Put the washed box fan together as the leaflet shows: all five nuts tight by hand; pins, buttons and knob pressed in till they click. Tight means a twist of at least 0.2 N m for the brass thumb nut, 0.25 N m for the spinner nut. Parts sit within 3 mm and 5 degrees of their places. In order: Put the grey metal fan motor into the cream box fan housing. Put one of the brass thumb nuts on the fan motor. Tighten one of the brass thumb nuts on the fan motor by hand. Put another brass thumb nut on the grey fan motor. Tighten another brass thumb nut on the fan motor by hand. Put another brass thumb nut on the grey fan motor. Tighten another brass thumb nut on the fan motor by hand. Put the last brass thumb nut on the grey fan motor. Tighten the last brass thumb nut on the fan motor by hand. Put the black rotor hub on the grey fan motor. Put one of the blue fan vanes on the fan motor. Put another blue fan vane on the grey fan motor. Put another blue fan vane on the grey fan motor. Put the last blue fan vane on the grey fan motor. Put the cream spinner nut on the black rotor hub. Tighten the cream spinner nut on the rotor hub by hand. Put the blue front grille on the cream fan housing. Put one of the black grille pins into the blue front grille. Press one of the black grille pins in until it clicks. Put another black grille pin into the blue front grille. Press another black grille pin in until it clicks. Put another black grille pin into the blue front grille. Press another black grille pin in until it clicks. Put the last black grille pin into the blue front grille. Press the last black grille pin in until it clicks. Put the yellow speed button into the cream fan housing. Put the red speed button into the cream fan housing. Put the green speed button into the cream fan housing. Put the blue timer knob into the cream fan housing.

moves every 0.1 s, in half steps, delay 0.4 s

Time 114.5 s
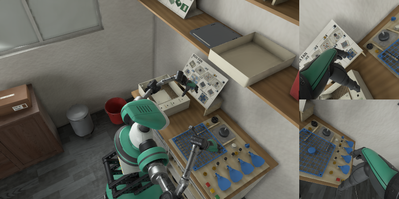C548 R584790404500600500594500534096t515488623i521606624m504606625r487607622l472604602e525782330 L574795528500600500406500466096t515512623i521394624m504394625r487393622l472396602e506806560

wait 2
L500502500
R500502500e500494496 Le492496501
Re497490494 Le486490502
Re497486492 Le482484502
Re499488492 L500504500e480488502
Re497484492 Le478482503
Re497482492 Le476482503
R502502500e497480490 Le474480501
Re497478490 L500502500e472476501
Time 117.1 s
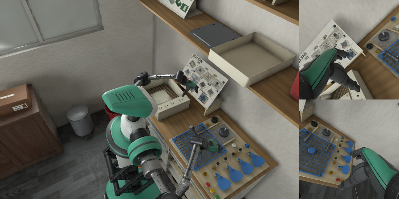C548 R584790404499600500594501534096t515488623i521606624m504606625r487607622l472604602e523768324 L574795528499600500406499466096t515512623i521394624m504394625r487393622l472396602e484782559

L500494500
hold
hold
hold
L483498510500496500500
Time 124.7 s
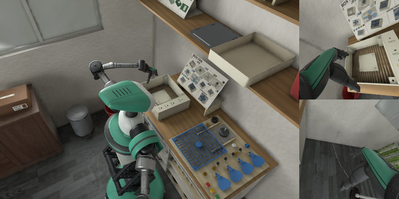C548 R585802279500600500600500498096t515488623i523606624m506606625r490540567l479539560e494773324 L494795574499600500441500420096t515512623i521394624m504394625r487393622l472396602e396749548

B502513575
B502513578
B502514581
B502514583
B502514584
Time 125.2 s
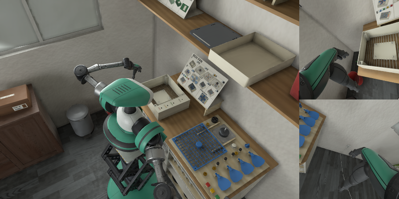C548 R617802317500600500598500521096t515488623i523606624m506606625r490540567l479539560e521773341 L461795583499600500461500408096t515512623i521394624m504394625r487393622l472396602e370749533

B502514584
B502515583
B502514581
B502513578
B502513574
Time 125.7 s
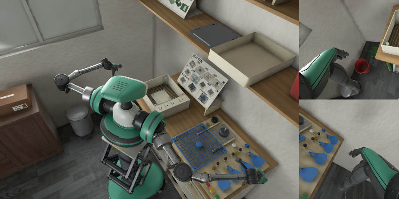C548 R645802377500600500587500550096t515488623i523606624m506606625r490540567l479539560e546773370 L415795583499600500491500400096t515512623i521394624m504394625r487393622l472396602e343749507

B502512570
B502511565
B502510558
B502509552
B501507545
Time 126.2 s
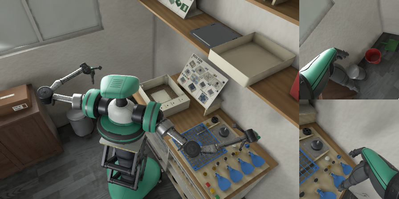C548 R653802443500600500567500574096t515488623i523606624m506606625r490540567l479539560e560773403 L370795568500600499522500402096t515512623i521394624m504394625r487393622l472396602e327749477

B501506537
B501505529
B501504521
B500502513
hold
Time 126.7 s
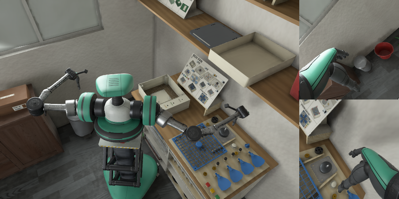C548 R649802477500600500554500584096t515488623i523606624m506606625r490540567l479539560e563773426 L350795556500600499537500407096t515512623i521394624m504394625r487393622l472396602e321749456

hold
hold
hold
hold
R500488500500510500500
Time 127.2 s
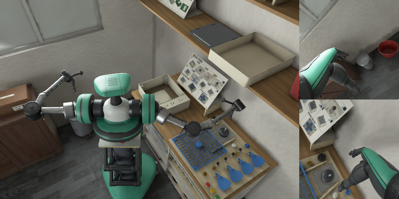C548 R647802486500600500551500586096t515488623i523606624m506606625r490540567l479539560e564773431 L345795551500600499541500409096t515512623i521394624m504394625r487393622l472396602e320749451

R502482498500522500500t500502501i500498501m500498500
R503488496500542500500t500504501i500496501r500501499l500500499
R503502496500560500500t500501500i500497501
R504532498500560500500t500501500m500498500
R504562500500550500500
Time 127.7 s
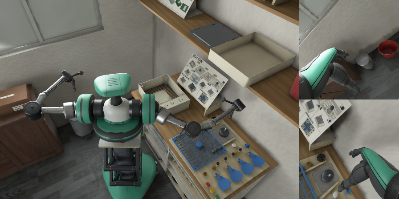C548 R648800486500600500557500582096t515488623i523605624m506606625r490540567l479539560e563773430 L345795552500600499541500409096t515512623i521394624m504394625r487393622l472396602e320749451

R504580500500530500500
R502584500l500500501
R500582500e496526497
R500582500e494528503
R500582500e498528504
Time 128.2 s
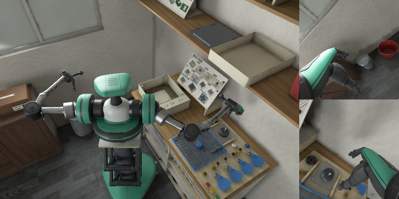C548 R649811485500600500587500549096t515491624i523602625m506603625r490541566l479539559e560772424 L345795552500600499541500409096t515512623i521394624m504394625r487393622l472396602e320749451

R500582502
R502582500
R502574500
R500562500
R500544500
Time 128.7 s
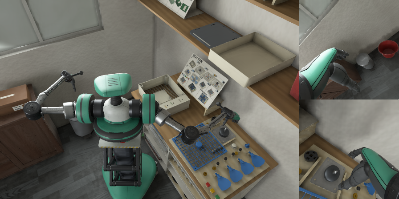C548 R648836485500600499587500549096t515491624i523602625m506603625r490541566l478539560e559779425 L345795551500600499541500409096t515512623i521394624m504394625r487393622l472396602e320749451

R500522500
hold
hold
hold
hold
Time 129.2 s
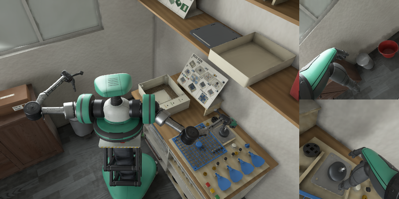C548 R649848484500600500587500549096t515491624i523602625m506603625r490541566l478539560e559782427 L345795551500600499541500409096t515512623i521394624m504394625r487393622l472396602e320749451

hold
hold
R500500502
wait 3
R498516500
R496532502502500502500
R496542502
R500546500e499520510
R500548500e499524512
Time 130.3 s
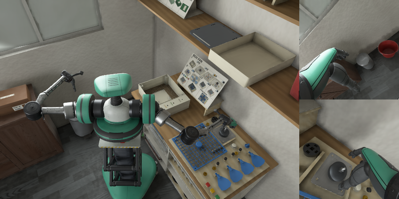C548 R648849485500600500587500549096t515491624i523602625m506603625r490541566l478539560e559783427 L345795551500600499541500409096t515512623i521394624m504394625r487393622l472396602e320749451

R500546500
R500540500
R500532500
R500518500
hold
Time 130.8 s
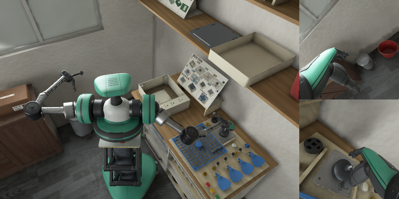C548 R648860485499600500587500549096t515491624i523602625m506603625r490541566l478539560e560788430 L345795551500600499541500409096t515512623i521394624m504394625r487393622l472396602e320749451

hold
Rt500505501i500498500m500497500
Rt500508501i500496500m500495500
Ri501496500m500495500
Rt500504500i501496500m500495500
Rt500504500i500496500m500495500
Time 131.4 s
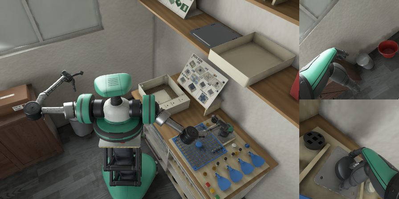C548 R648866485499600500587500549094t515492624i523601626m506602625r490541566l478539560e560789431 L345795551500600499541500409096t515512623i521394624m504394625r487393622l472396602e320749451

Rt500504500i500496500m501495500
Rt500504500i500496500m501495500
Rt499501500i500496500m500495500
R500500500t499499500i500496500m500499500
Rt500505500i500499500m500497500l500500499
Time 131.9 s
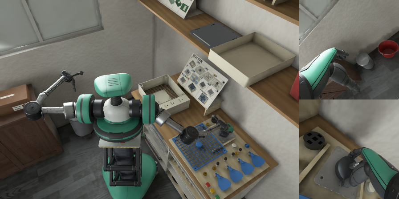C548 R648866485500600500587500549079t515501625i524594626m506594625r490541566l478539560e560789431 L345795551500600499541500409096t515512623i521394624m504394625r487393622l472396602e320749451

Rt501521500i499493501m500491500r500500498l501500498
Rt502534497i499486500m500484498r500500497l501500497
Rt502538495i499482500m500482497r500500497
Ri499481499m499480497r500500497l501500497
Rr500500497
Rt501537494r500500497l501500498
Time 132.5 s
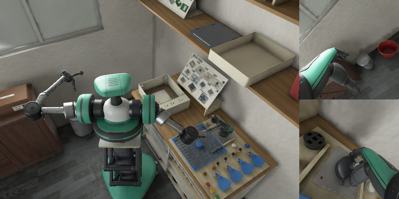C548 R648866485500600500587500549071t516504625i524591626m506591625r490540563l479539557e560789431 L345795551500600499541500409096t515512623i521394624m504394625r487393622l472396602e320749451

Rm500481497r500500497l500500498
hold
Rr500501497l500501498
R500496500
R500476500
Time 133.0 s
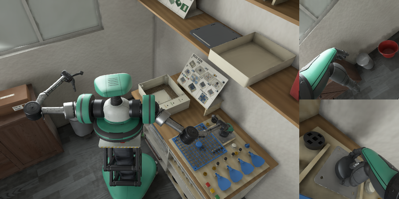C548 R648866485499600500587500549071t516504625i524590626m506590625r491540559l479539554e560789431 L345795552500600499541500409096t515512623i521394624m504394625r487393622l472396602e320749451

R500450500r499501499l500501499
R494420503
R486396502
R468392504r500502499l500501499e481472462
R449400508e473478457
R423422513500502500500
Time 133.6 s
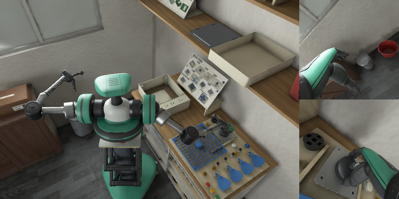C548 R648858485499600500587500549071t515504625i524590626m506591625r490542557l479541552e559786428 L346794552499600499541500409096t515512623i521394624m504394625r487393622l472396602e320749451

R399444518
R382468522500500500500e456464449
R374484527500500500500e467436460
R372494538e483414478
R375498549e500408496
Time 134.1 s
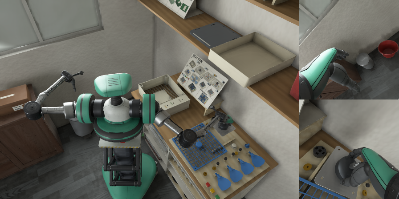C548 R632836488500600501588500548071t515504625i524590626m506591625r490543556l478542551e551779416 L346794551499600499541500409096t515512623i521394624m504394625r487393622l472396602e320749451

R381500563500500502500e516440516
R388498574
R400496587
R411494595500500502500
R418494603e571530584
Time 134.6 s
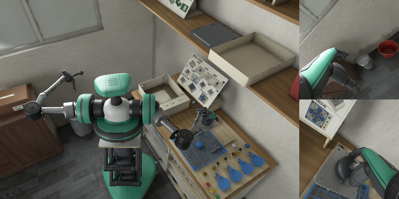C548 R599835499501600500588499547071t515504625i524590626m506591625r490543556l478542551e548761411 L345794551499600499541500409096t515512623i521394624m504394625r487393622l472396602e320749451

R420494606e573528602
R420494606500502500500e571520618
R420494604e561512634
R422492606t503537494i497482499
R422494604
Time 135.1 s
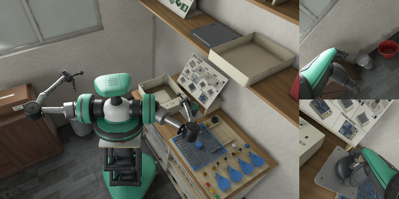C548 R577835521500600500588500547071t515504625i524590626m506591625r490543556l478542551e563766429 L345795552500600499541500409096t515512623i521394624m504394625r487393622l472396602e320749451

R420490606
R420492606
R420492604502500502500
R420494604
R422500602e453492631
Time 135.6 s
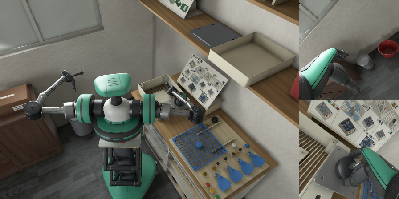C548 R554835552500600500589500546071t516505625i523590626m506590625r490543556l478542551e574767469 L345795552499600499541500409096t515512623i521394624m504394625r487393622l472396602e320749451

R423508598e442494622
R436532584e442508600
R448558567e443524579
R469578540500500500500e456532554
R484580520t500537494m501481497e468532534
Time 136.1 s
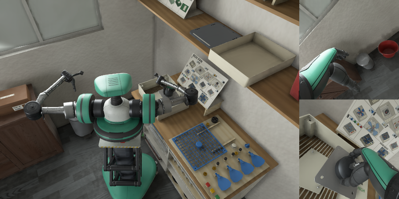C548 R534837580500600500589500545071t516505625i523590626m506591625r490543556l478542551e563766505 L345795552499600499541500409096t515512623i521394624m504394625r487393622l472396602e320749451

R497570504e482526516
R502546500
R502520498
R500502498
hold
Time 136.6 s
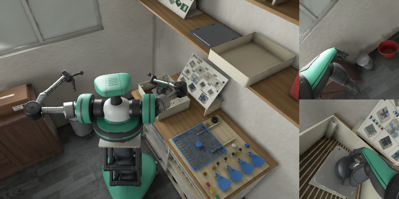C548 R525855591500600499589500546071t516505625i523590625m506591625r490543556l478542551e552773519 L345795552500600499541500409096t515512623i521394624m504394625r487393622l472396602e320749451

R500502498500500502500
hold
hold
R497498494
R495496493
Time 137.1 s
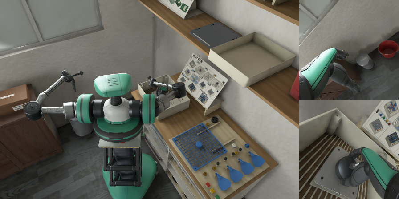C548 R526860591500600501589500545071t515504625i523590625m506591625r490543556l478542551e551775519 L345795552500600499541500409096t515512623i521394624m504394625r487393622l472396602e320749451

hold
hold
hold
hold
hold
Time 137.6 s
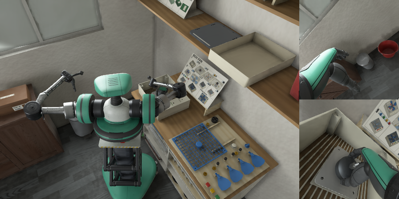C548 R525860590499600500589500546071t515504625i523590625m506591625r490543556l478542551e552775519 L345795552500600499541499409096t515512623i521394624m504394625r487393622l472396602e320749451

hold
R500490498
hold
hold
hold
hold
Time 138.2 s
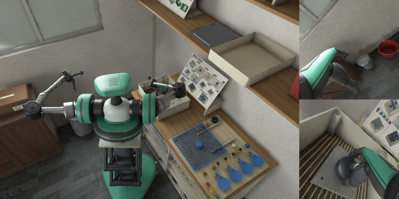C548 R525860590499600500589500546071t515504625i523590625m506591625r490543556l478542551e552775518 L345795552500600499541499409096t515512623i521394624m504394625r487393622l472396602e320749451

R500494500500502500500
R500496502
R498498502
R498498500
R500498498
R500498498
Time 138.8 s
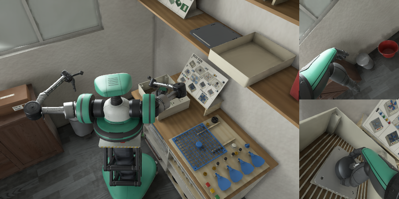C548 R525860590499600500589501545071t515504625i523590625m506591625r490543556l478542551e551775519 L345795552500600499541500409096t515512623i521394624m504394625r487393622l472396602e320749451

R500498498
R498500500
R498502500
R498502498
R500502498
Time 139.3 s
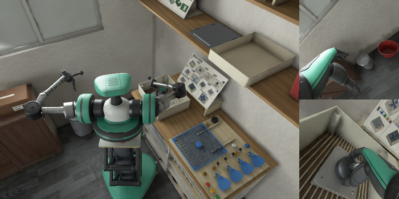C548 R525861590499600500589501545071t515504625i523590625m506591625r490543556l478542551e551775519 L345795552500600499541500409096t515512623i521394624m504394625r487393622l472396602e320749451

R500502498
R500502498
R500500500
R500500500
R500498498
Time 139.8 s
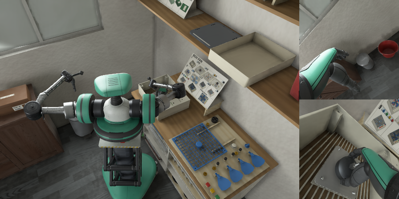C548 R525864590499600500589500545071t515504625i523590625m506591625r490543556l478542551e550777519 L345795552500600499541500409096t515512623i521394624m504394625r487393622l472396602e320749451

R500498498
hold
R500494500500500500500
hold
hold
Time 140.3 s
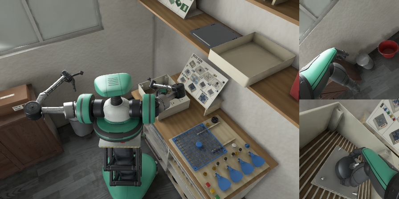C548 R525865590500600501589500545071t515504625i523590625m506591625r490543556l478542551e550777519 L345795552500600499541500409096t515512623i521394624m504394625r487393622l472396602e320749451

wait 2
Rt503537495i499482500
R500500498t503534496i499484500m500483498
R498498498t501515500i499493501m500492500
R498498500500500502500t499500500i499500500m500501500
Rt500499500i499501500
Rt500499500i500501500m500501500
Rt500499500i500502500m500501500
Rt500497500i500503500m500503500
R500500498t500496500i500504500m500504500r500498504l500498504
Ri500502500r500499503l500499503
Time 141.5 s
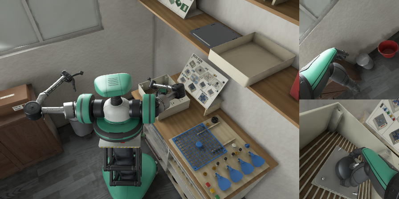C548 R525864591499600501589500545076t515502624i523593626m506594625r490543556l478542551e550777519 L345795552500600499541500409096t515512623i521394624m504394625r487393622l472396602e320749451

Rt500499500i500499500m500499500r500498506l501498505
Rr500499504
Rt501501500r500500504l500500502
R500498500r500500502l500500502
Ri501500500r500500502
Rr500500502l501499502
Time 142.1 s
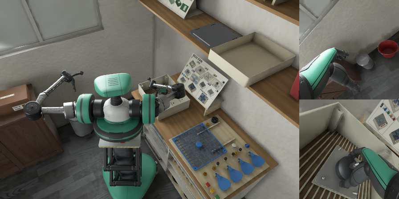C548 R525865590499600501589500545082t514498624i523595626m506596625r490541561l479539555e550777519 L345795552500600499541500409096t515512623i521394624m504394625r487393622l472396602e320749451

Rr500500502l500500502
Rr500499501
R502500500r500499501
R502502500
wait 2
R500478498
R500452498
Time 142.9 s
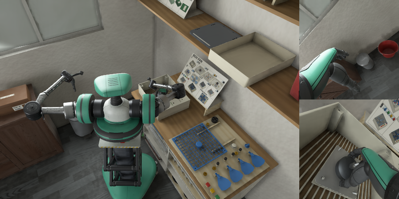C548 R525865590499600501589500545081t515499624i524594626m506595625r490540566l478539560e550777519 L345795552500600499541500409096t515512623i521394624m504394625r487393622l472396602e320749451

R502428498
R505416493i500501500
R514410484500504500500t500505501i500499500m500498500r500500499l501500499e525462477
R527414471500508498500t500502500r499500500l501500500e532460466
R544426450500512498500t500504500r500500499
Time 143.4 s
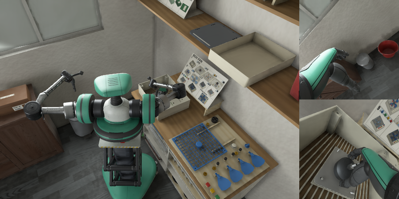C548 R525856590499600501589500545081t515499624i524595626m506595625r490540566l478539560e553774517 L345795552500600499541500409096t515512623i521394624m504394625r487393622l472396602e320749451

R560444432498516500500t500511500i499495500m500495499r500501498l500500498
R573466419498518500500t500499500i500501500m501500500r500500501l500500501
R580486410498520500500t500506500i500496500m500495500r500500499l500500499
R583496405498522500500t500496499i500499499m500499500r500500501l500500501
R583500405498524500500t500499499i500500499m500498500
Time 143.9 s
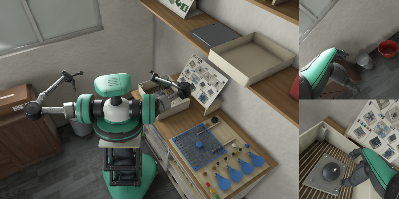C548 R532836582500600502592500539075t515503625i524593626m506593625r490540565l479539559e563766505 L345795552500600499541499409096t515512623i521394624m504394625r487393622l472396602e320750451

R583500407500524498500i500499500
R583500407500524498500t500501500
R583500405498522500500i500497500m500498500
R583502405498522500500t500502500i500497500m500497500
R583500405498522500500t500505500i500498500m500498500
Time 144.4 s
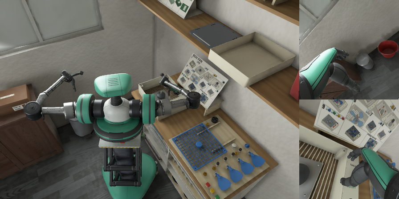C548 R554833558499600501598500520070t515505624i524591625m506589625r490540566l479539559e573767478 L345795552500600499541500409096t515512623i521394624m504394625r487393622l472396602e320749451

R583500407498522500500t500511500i500496500m500496500r500500498l500500498e481506397
R583500407500522498500t500502500i500498500m500499500r500500501l501500500
R583500407500524498500t500507500i500495500m500495500r500500499l501500499
R583502405498524500500t499497500i500498500m500498500r500500501l500500501
R583498407500522500500t500499500i500498500m500498500
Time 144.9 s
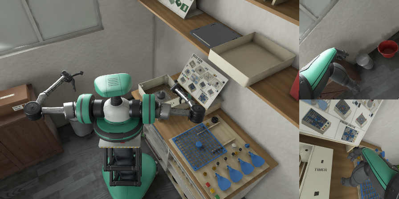C548 R577833533499600501600501499062t515509624i524587625m506586625r490540566l479539559e571768449 L345795551500600499541500409096t515512623i521394624m504394625r487393622l472396602e320749451

R581498406500522498500l500500501e464498440
R583500405500522498500t500501500i500498500m500498500e465502448
R583500407500522500500t500505500i500498500e471502459
R583498407498524500500t500502500i500498500m500498500e476500467
R581498407500524500500t500504500i500498500m500498500
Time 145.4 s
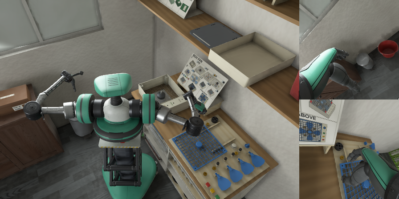C548 R599833508500600501598500478055t515512624i524582625m506582625r490540566l478539559e563767428 L345795552500600499541499409096t515512623i521394624m504394625r487393622l472396602e320749451

R581502407500522498500t500510499i500494500m500494499r500500497l500500498
R583500407500522498500t500501500i500499500m500499500r499500500l501500500
R583498407500522500500t500507499i500496499m500496499r500500499l500500499
R583498407500522500500t500497500i500499500m500499500r500500502l500500501e505508505
R581500407498522498500t500498500i500498500m500498500r500500501e509510511
